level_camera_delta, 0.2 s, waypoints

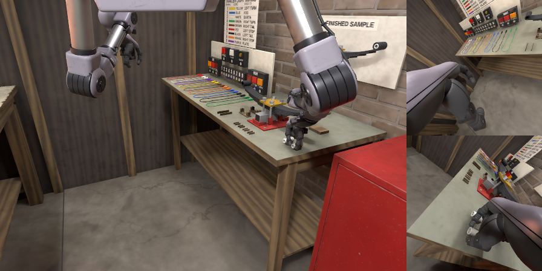R 348 469 944, 10 99 4, -24 -1 97, 10, tips 15 28 124, 22 64 126, 5 44 75, -11 40 66, -27 38 60. L -303 210 1193, 0 100 0, -20 0 -98, 38, tips 15 -10 115, 24 -82 117, 5 -43 74, -11 -40 66, -27 -38 59. Base. Camera 1353, 0 41 91, 100 1 0

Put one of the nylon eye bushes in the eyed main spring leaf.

R500500500500500500494t500500500i500492500m500500500r500500500l500500500 L500500499500500500499t499500500i500500500m500500500r500500500l500500500 B500500500
